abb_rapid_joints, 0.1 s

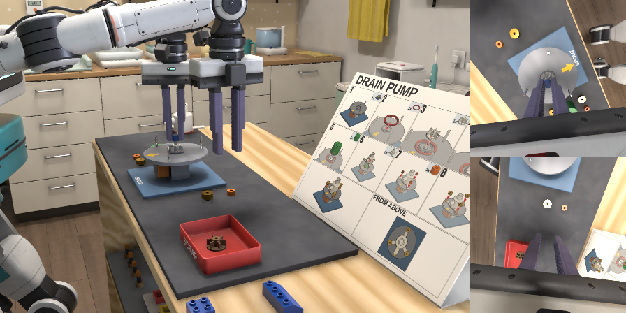R joints 105 11 -100 27 -77 101 -99, 636 -220 148, 0 0 -100, 91 42 0, 29. L joints 108 -4 -99 54 -70 93 -33, 523 -40 121, 0 0 -100, -100 0 0, 14. Torso joints 304. Camera 613 -1081 416, 4 95 -32, 100 -4 0
T_ROB_R: MoveAbsJ [105.5,11.1,-99.7,26.8,-77.1,100.7,-99.4], vmax, fine, tool0;
T_ROB_R: g_MoveTo 28.6;
T_ROB_L: MoveAbsJ [107.9,-3.7,-98.9,54.2,-69.7,92.5,-32.9], vmax, fine, tool0;
T_ROB_L: g_MoveTo 14.4;
Set_torso [303.6];

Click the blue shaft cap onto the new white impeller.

T_ROB_R: MoveAbsJ [105.5,11.0,-99.7,26.7,-77.1,100.7,-99.5], vmax, fine, tool0;
T_ROB_L: MoveAbsJ [107.7,-3.5,-99.0,54.9,-69.9,92.2,-32.6], vmax, fine, tool0;
T_ROB_L: g_MoveTo 0.0;
